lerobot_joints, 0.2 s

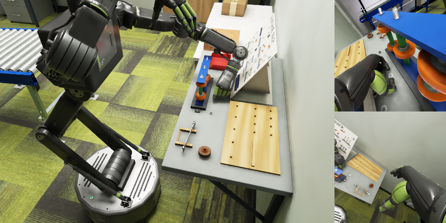R joints 126 37 -70 102 -87 109 -114, 405 -135 1281, 0 0 -100, 100 0 0, 96, tips 15 -12 123, 21 106 124, 4 106 125, -13 107 122, -28 104 102. L joints 75 25 -98 35 134 -86 -91, 521 204 802, -28 -1 -96, 13 99 -5, 14, tips 18 -27 106, 17 -68 108, 7 -43 74, -9 -40 66, -22 -39 59. Torso joints 399. Base. Camera 595 -816 1599, -22 71 -67, 96 27 -3
{"right_j1.pos": 126.2, "right_j2.pos": 36.6, "right_j3.pos": -70.0, "right_j4.pos": 101.7, "right_j5.pos": -86.6, "right_j6.pos": 109.2, "right_j7.pos": -114.4, "right_grip.pos": 100, "right_thumb_x.pos": 15.0, "right_thumb_y.pos": -12.0, "right_thumb_z.pos": 123.1, "right_index_x.pos": 21.1, "right_index_y.pos": 105.6, "right_index_z.pos": 124.2, "right_middle_x.pos": 4.0, "right_middle_y.pos": 106.2, "right_middle_z.pos": 125.3, "right_ring_x.pos": -12.5, "right_ring_y.pos": 106.7, "right_ring_z.pos": 121.6, "right_little_x.pos": -28.1, "right_little_y.pos": 104.4, "right_little_z.pos": 102.2, "left_j1.pos": 75.0, "left_j2.pos": 25.0, "left_j3.pos": -98.0, "left_j4.pos": 34.7, "left_j5.pos": 134.2, "left_j6.pos": -86.4, "left_j7.pos": -91.0, "left_grip.pos": 14, "left_thumb_x.pos": 17.6, "left_thumb_y.pos": -26.7, "left_thumb_z.pos": 106.4, "left_index_x.pos": 17.3, "left_index_y.pos": -67.5, "left_index_z.pos": 108.2, "left_middle_x.pos": 6.6, "left_middle_y.pos": -43.5, "left_middle_z.pos": 73.8, "left_ring_x.pos": -9.5, "left_ring_y.pos": -40.2, "left_ring_z.pos": 65.7, "left_little_x.pos": -21.5, "left_little_y.pos": -39.3, "left_little_z.pos": 59.4, "t1.pos": 399.3, "forward.pos": 0.0, "left.pos": 0.0, "turn_left.pos": 0.0}

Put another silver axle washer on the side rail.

{"right_j1.pos": 126.2, "right_j2.pos": 36.6, "right_j3.pos": -70.0, "right_j4.pos": 101.7, "right_j5.pos": -86.5, "right_j6.pos": 109.2, "right_j7.pos": -114.4, "right_grip.pos": 100, "right_thumb_x.pos": 14.9, "right_thumb_y.pos": -11.9, "right_thumb_z.pos": 123.1, "right_index_x.pos": 21.1, "right_index_y.pos": 105.6, "right_index_z.pos": 124.2, "right_middle_x.pos": 3.9, "right_middle_y.pos": 106.2, "right_middle_z.pos": 125.3, "right_ring_x.pos": -12.6, "right_ring_y.pos": 106.7, "right_ring_z.pos": 121.6, "right_little_x.pos": -28.2, "right_little_y.pos": 104.3, "right_little_z.pos": 102.2, "left_j1.pos": 74.5, "left_j2.pos": 24.4, "left_j3.pos": -97.8, "left_j4.pos": 33.5, "left_j5.pos": 134.1, "left_j6.pos": -86.5, "left_j7.pos": -91.7, "left_grip.pos": 14, "left_thumb_x.pos": 17.5, "left_thumb_y.pos": -27.4, "left_thumb_z.pos": 107.2, "left_index_x.pos": 17.3, "left_index_y.pos": -67.6, "left_index_z.pos": 108.1, "left_middle_x.pos": 6.6, "left_middle_y.pos": -43.5, "left_middle_z.pos": 73.9, "left_ring_x.pos": -9.5, "left_ring_y.pos": -39.5, "left_ring_z.pos": 66.1, "left_little_x.pos": -21.4, "left_little_y.pos": -39.4, "left_little_z.pos": 59.4, "t1.pos": 399.3, "forward.pos": 0.0, "left.pos": 0.0, "turn_left.pos": 0.0}
